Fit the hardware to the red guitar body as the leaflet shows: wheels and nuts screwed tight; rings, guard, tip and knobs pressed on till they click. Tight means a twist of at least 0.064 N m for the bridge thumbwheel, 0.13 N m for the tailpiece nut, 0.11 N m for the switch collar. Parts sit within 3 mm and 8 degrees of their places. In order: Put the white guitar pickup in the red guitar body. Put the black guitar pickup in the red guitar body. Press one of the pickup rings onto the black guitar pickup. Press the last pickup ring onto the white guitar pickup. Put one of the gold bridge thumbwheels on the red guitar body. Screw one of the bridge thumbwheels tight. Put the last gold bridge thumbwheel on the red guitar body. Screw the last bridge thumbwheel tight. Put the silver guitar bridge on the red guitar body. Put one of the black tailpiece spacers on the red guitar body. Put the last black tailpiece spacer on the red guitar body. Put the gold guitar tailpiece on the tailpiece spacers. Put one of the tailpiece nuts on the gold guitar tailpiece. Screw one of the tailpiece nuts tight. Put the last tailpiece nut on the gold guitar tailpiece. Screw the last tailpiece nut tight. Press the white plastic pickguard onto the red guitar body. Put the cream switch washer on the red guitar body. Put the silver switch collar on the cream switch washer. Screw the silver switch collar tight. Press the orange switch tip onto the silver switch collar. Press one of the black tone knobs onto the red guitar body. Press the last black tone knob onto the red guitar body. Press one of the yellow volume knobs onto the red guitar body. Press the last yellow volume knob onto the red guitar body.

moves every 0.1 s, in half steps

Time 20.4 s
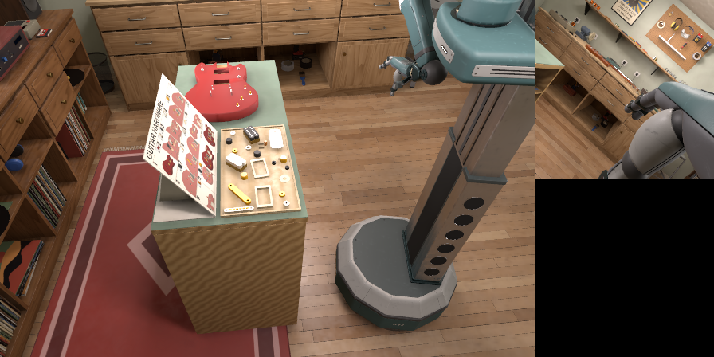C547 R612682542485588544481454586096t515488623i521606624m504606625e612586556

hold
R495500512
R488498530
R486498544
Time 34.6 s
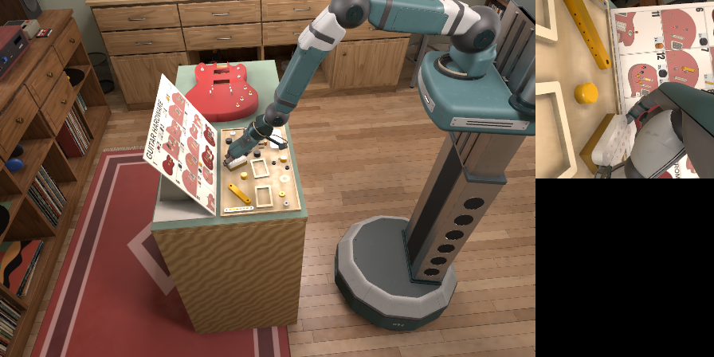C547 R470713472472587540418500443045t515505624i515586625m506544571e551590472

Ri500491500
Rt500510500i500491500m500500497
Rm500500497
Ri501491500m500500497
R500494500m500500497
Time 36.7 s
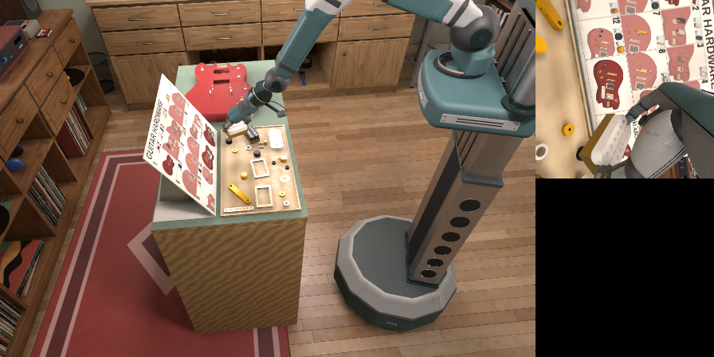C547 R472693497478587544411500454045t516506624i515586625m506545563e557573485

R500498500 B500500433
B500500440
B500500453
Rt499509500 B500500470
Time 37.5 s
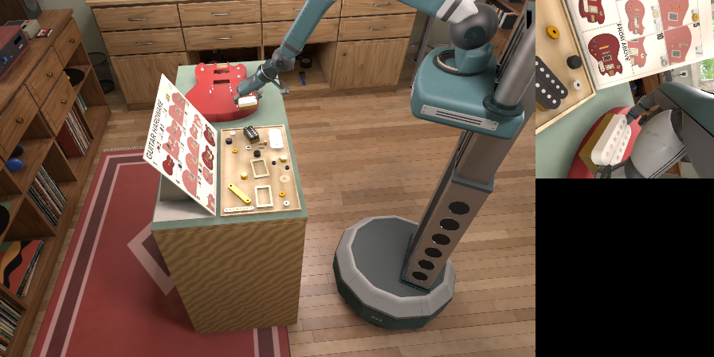C547 R480693533487587547403500474045t516506624i515586625m506545563e561573504

R500500506 B518499465
B522499456
R500500503 B526499448
B531498441
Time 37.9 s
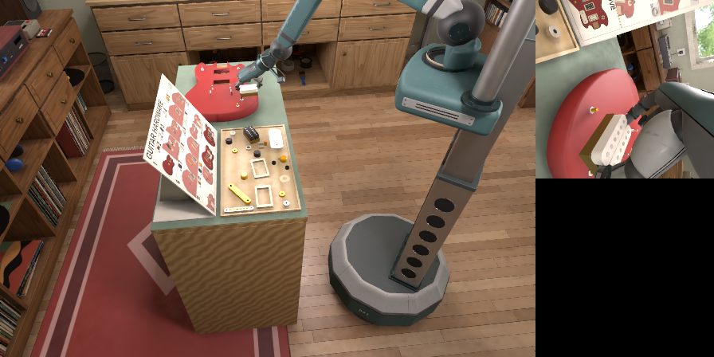C547 R481693558493587549401500486045t515506624i515586625m506545563e558573519

R500500503 B534498432
B537498427
B539497423
R503498500 B542497418
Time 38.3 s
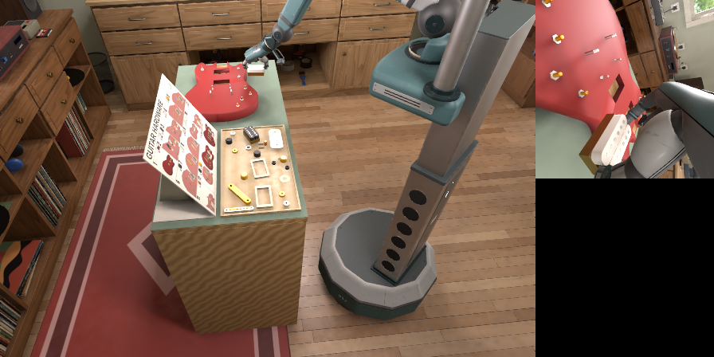C547 R489693599503587549400500506045t515506624i515586625m506545563e557573545

B543497417
B543497416
B543496414
B543496415
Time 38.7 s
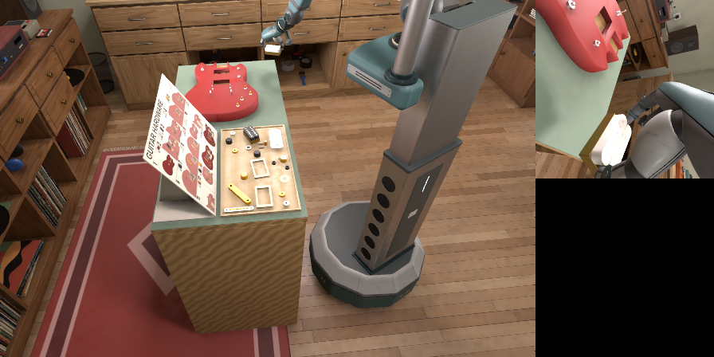C547 R510693644515587547405500530045t515506624i515586625m506545563e562573575

B542497419
B540497423
B538497426
B535497431
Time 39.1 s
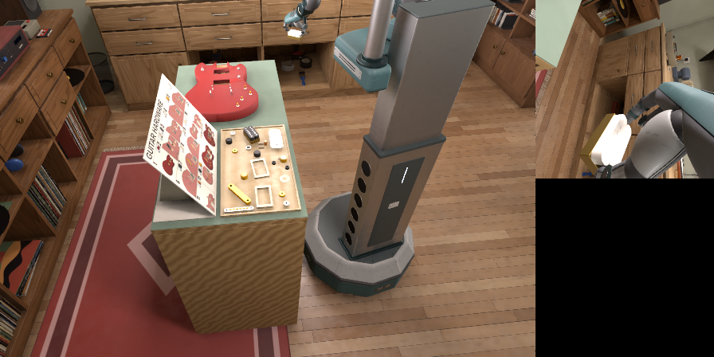C547 R539693680525587542414500551045t515506624i515586625m506545563e574573602

B531498439
B528498446
B524498454
R499498499 B519499463
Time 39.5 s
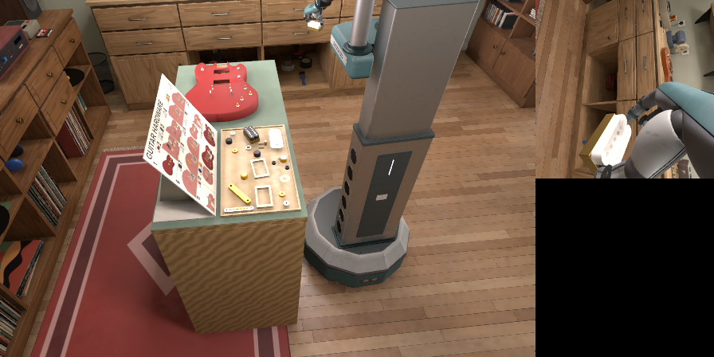C547 R564693702532587537424500565045t515506624i515586625m506545563e585573618

B514499473
B509499481
B504499490
R499498499
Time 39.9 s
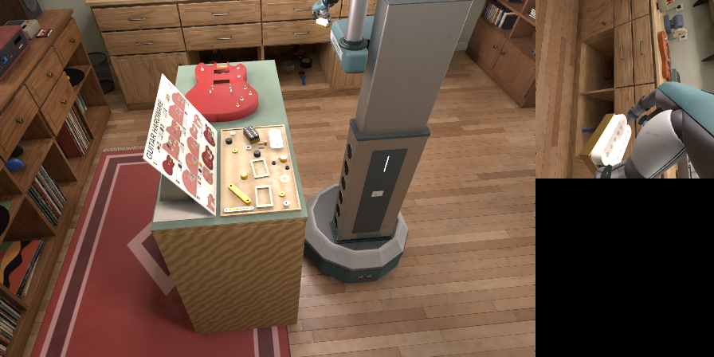C547 R573693709534587535427500569045t515506624i515586625m506545563e590573624

hold
hold
hold
R482500487500496500500 B500500500
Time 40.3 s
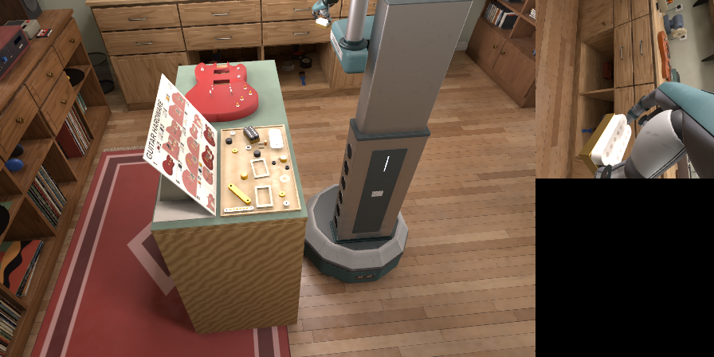C547 R573693708534587536427500569045t515506624i515586625m506545563e590573624

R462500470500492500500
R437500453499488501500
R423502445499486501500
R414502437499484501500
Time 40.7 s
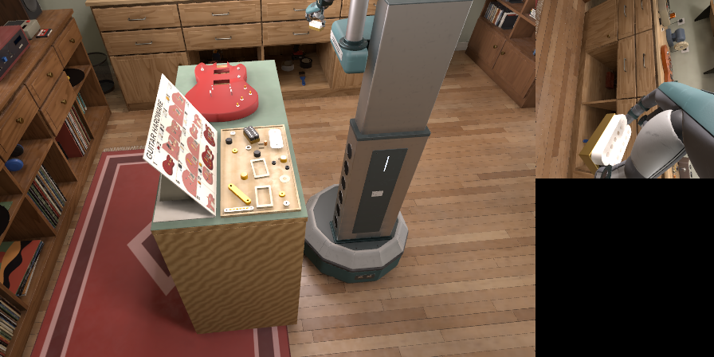C547 R561694700530587538422500563045t515506624i515586625m506545563e584571621

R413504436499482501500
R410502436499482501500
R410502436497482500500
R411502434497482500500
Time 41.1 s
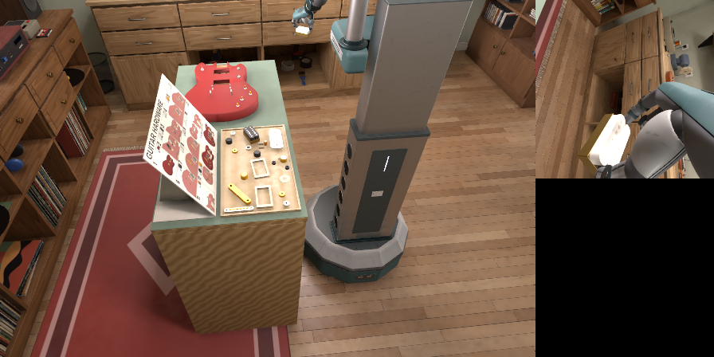C547 R543694688525588540415500553042t515508624i515584625m506545563e575569616

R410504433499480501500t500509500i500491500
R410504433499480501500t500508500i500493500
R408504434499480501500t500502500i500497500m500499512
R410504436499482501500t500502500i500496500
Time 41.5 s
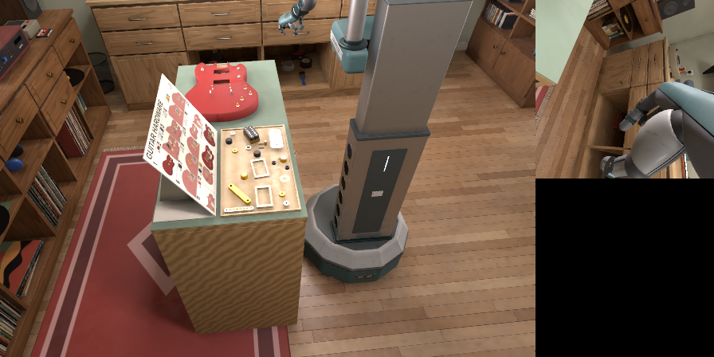C547 R525695674519588543408500540025t515518624i516573625m506544565e565568610

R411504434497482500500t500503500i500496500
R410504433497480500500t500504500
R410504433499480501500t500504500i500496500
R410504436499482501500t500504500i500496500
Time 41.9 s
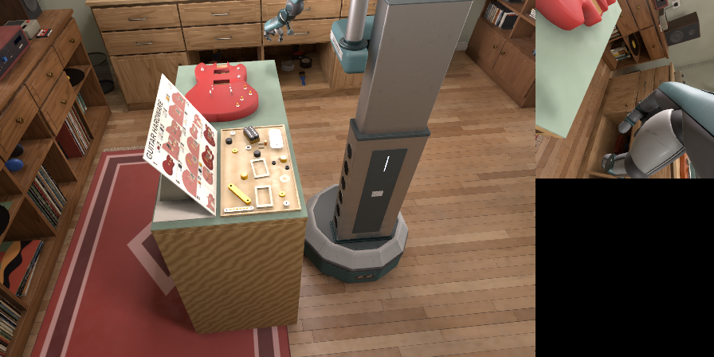C547 R507696661513589544404500527021t515521624i516569625m506543574e556569604

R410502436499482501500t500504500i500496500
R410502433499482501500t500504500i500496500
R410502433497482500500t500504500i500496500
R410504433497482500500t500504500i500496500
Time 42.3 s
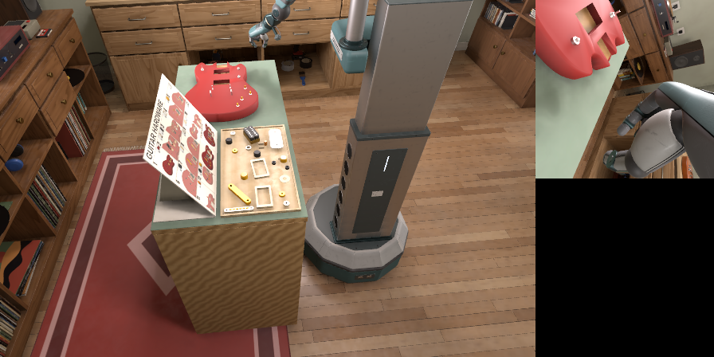C547 R488696649507590544401500515014t515525624i516565625m506544574e548571597

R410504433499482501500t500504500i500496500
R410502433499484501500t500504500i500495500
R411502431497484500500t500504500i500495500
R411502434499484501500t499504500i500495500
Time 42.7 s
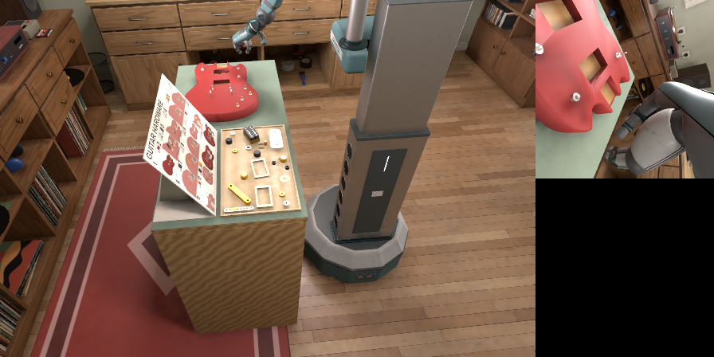C547 R470697635502590543400500503006t516530624i516559626m506544574e541576589

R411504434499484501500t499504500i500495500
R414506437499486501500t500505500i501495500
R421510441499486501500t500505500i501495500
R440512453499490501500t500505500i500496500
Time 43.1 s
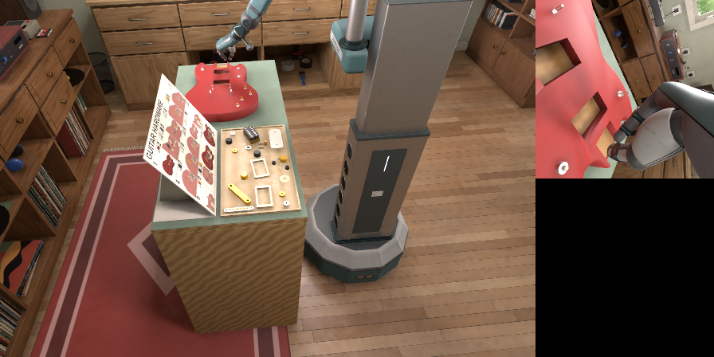C547 R452699623497590543400500492000t515535624i517554626m506544574e534582582

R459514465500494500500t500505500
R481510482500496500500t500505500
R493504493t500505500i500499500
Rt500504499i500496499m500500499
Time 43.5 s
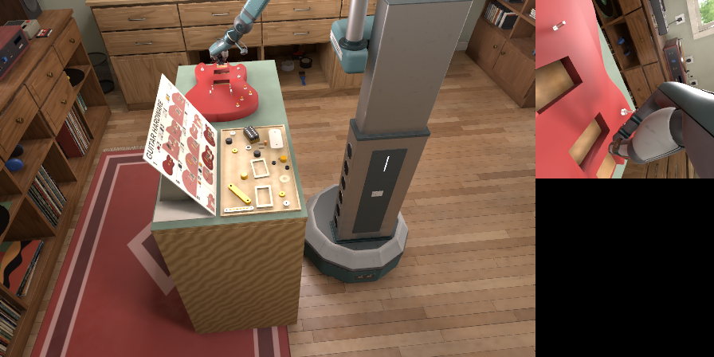C547 R447701619496591542401500489000t515539625i517552626m506544574e532586580

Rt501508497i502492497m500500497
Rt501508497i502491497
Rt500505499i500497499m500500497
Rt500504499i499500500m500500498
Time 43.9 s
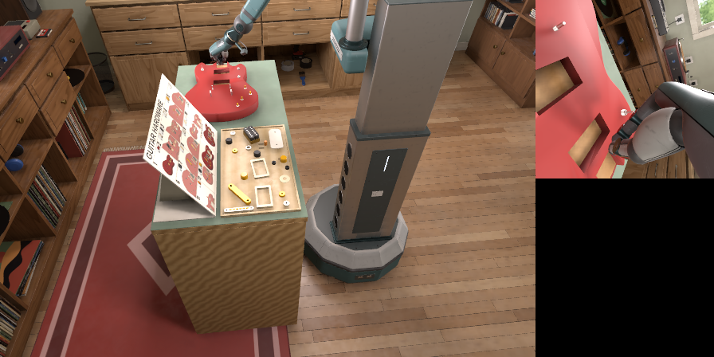C547 R447701619495591542401500489000t515539625i517549625m506544571e532586580

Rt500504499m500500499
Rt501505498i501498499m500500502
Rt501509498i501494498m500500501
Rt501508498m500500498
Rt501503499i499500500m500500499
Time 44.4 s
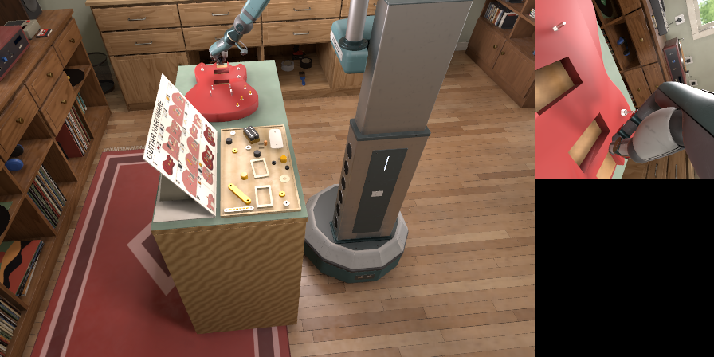C547 R447701619495591542401500489000t515539625i517549625m506544571e532586580

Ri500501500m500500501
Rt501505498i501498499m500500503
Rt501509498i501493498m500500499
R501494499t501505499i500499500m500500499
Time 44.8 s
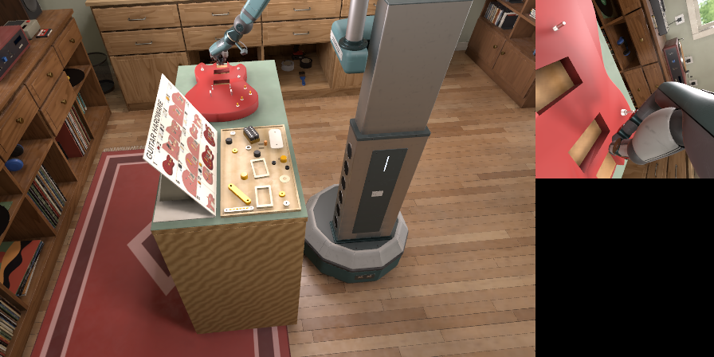C547 R447701619495591542401500489000t515539625i517549625m506544572e532586580

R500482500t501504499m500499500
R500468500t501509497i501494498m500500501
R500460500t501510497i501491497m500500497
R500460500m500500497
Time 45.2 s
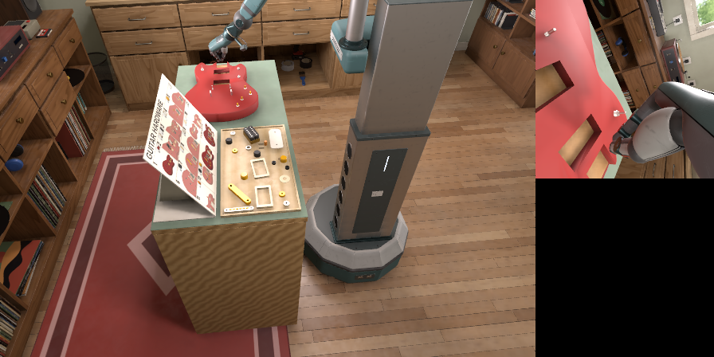C547 R447696619495591542401500489000t515541625i517551626m506543571e533582580

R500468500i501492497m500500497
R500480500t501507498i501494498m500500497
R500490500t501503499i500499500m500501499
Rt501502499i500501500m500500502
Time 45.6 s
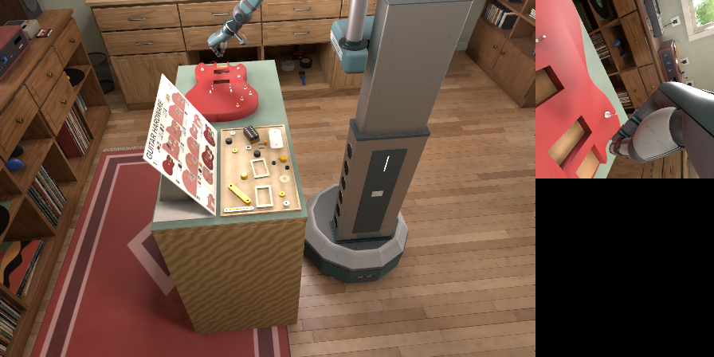C547 R446691619495591542401500489000t514540625i517550625m506544567e534579579

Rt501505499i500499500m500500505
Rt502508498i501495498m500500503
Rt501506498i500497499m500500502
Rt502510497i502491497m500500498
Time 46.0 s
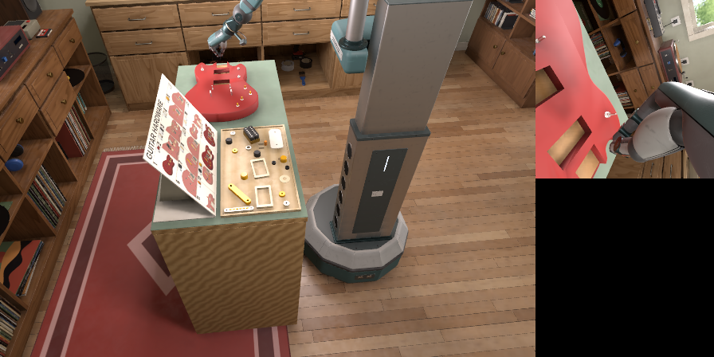C547 R446691619495591542401500489000t514541625i517551626m506544571e534578579

Rm500500497
R507490507497504500500t501503499i501497499m500500498
R516476518493512499500t501482502i498519503m500500502
R529474530487520499500t500463501i497541501m500500505
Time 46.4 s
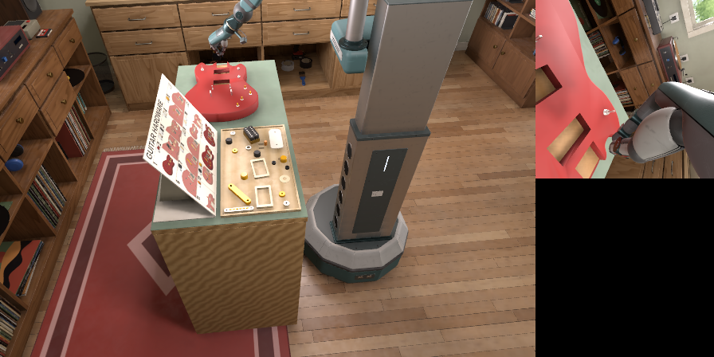C547 R448689620497592540400500492000t515538625i517552626m506544569e535577580

R540484542483528501500t501458499i498545500m500500505
R549498550480532501500t500470498
R549500553480534501500i500517497
R549500553482534502500
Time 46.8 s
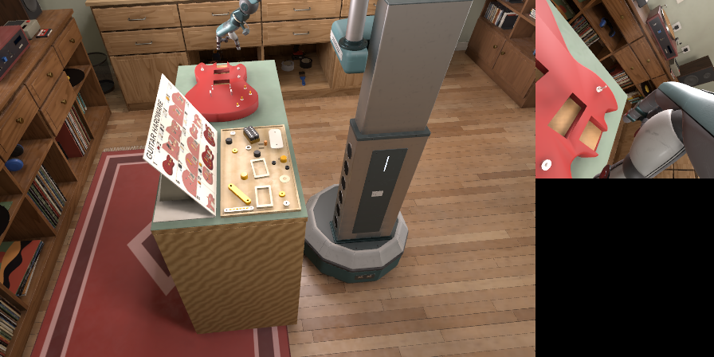C547 R457687629504596528401500514056t515497625i515592627m506543574e539573585

R552498553483534504500i500506498
R552498553483534504500
R552500553483534506500
R552502553483534506500
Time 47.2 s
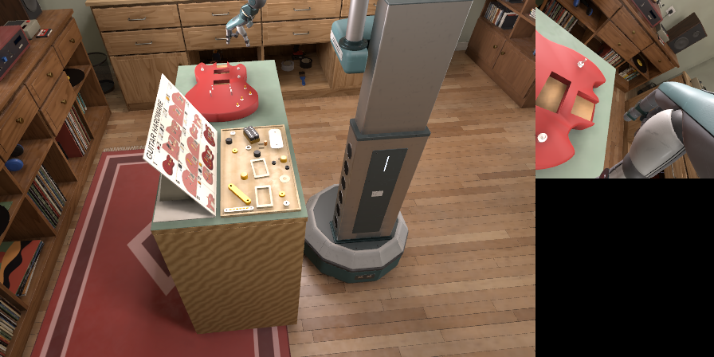C547 R466687638506599516406500534058t515496625i515594627m506543574e544571590

R553500552485534508500
R553500552486534509500
R553500552486534509500
R553500552486534509500
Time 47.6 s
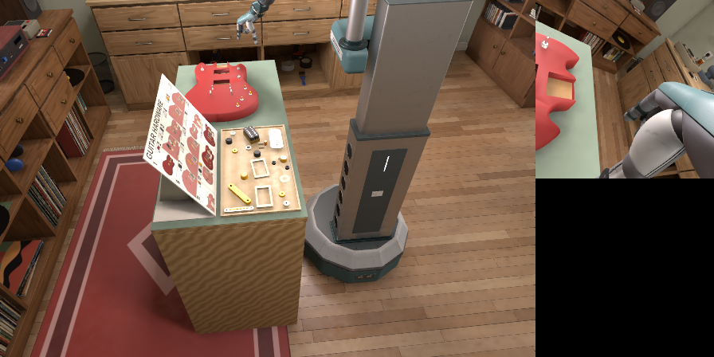C547 R478687649502600503420500559058t515496625i515594627m506543574e549570596

R553500552488534510500
R554500550489536512500
R554500550489534512500
R556502552489534512500
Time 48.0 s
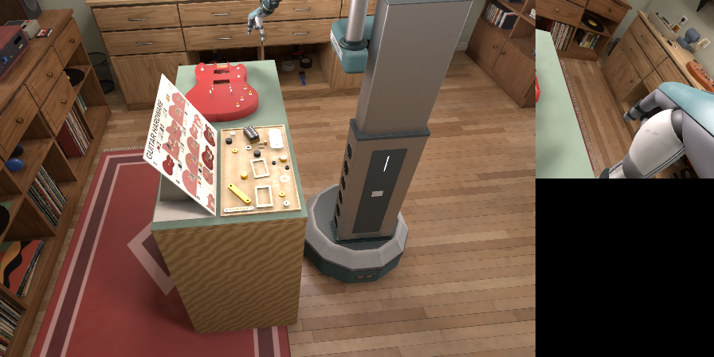C547 R488687658493600495437500578058t515496625i515594627m506543574e554569601

R556502552491534513500
R556502549492536514500
R556500549492534514500
R556500549494534516500
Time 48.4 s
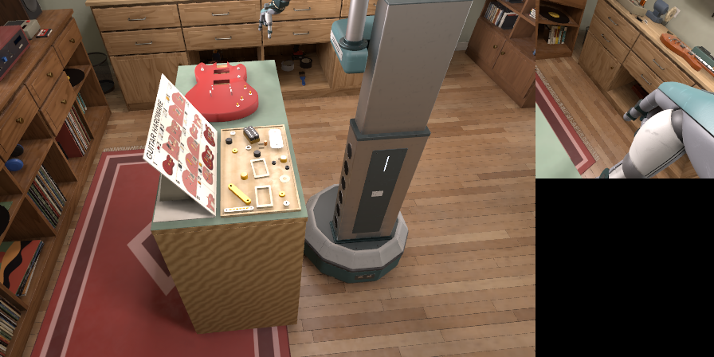C547 R497688667483598491455500589058t515496625i515594627m506543574e559568606

R556502549495534517500
R556502546495534517500
R556502546495534517500
R556504546496534519500
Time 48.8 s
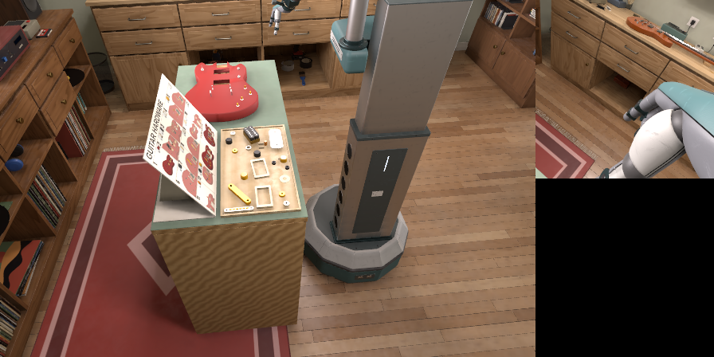C547 R509688678467594493481500598058t515496625i515594627m506543574e565569610

R556508546498532520500
R554514545499532521500
R554520542501532523500
R550532538502530524500
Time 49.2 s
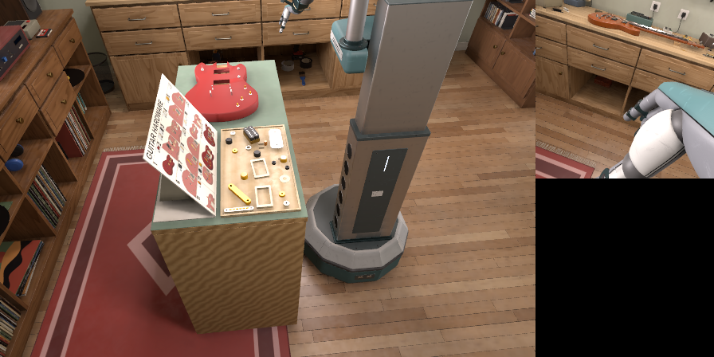C547 R519690687453588502504500600058t515496625i515594627m506543574e570572615

R547546535504528525500
R539568528505526527500
R533590523505524527500
R522602515505520524500
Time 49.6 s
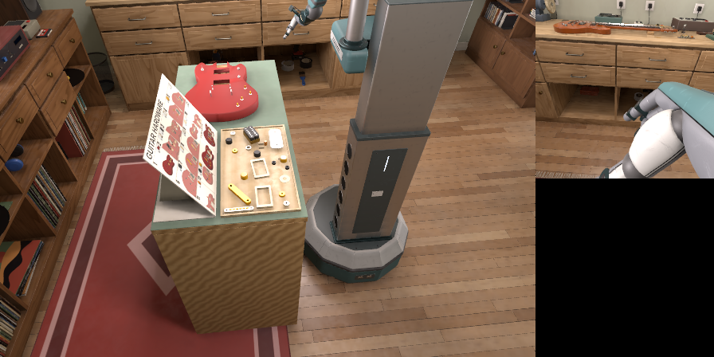C547 R526703693439578514523500597058t515496625i515594627m506544574e572585622

R513602507506514520500
R507584501506508514500
R506562500505506510500
R503534500
